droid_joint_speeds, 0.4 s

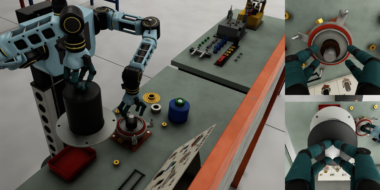R joints 133 56 -101 101 -62 110 137, 419 -262 448, 0 0 -100, 1 100 0, 3, tips 19 -9 130, 19 10 128, -19 9 127, -19 -9 127. L joints 92 16 -106 93 -89 75 142, 438 5 137, -1 1 -100, 43 91 1, 59, tips 19 38 131, 19 -37 131, -19 -37 131, -19 37 131. Torso joints 732. Base. Camera 971 -743 953, -43 67 -61, 83 56 3

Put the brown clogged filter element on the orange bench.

[0.00, 0.00, 0.00, 0.00, 0.00, 0.00, 0.00, 1.00, 0.000, 0.000, 0.000, 0.000, 0.000, 0.000, 0.000, 0.000, 0.000, 0.000, 0.000, 0.000, -0.12, -0.06, -0.06, -0.11, -0.09, -0.09, -0.02, 0.48, 0.000, 0.000, 0.000, 0.000, 0.000, 0.000, 0.000, 0.000, 0.000, 0.000, 0.000, 0.000, 0.000, 0.000, 0.000, 0.000]
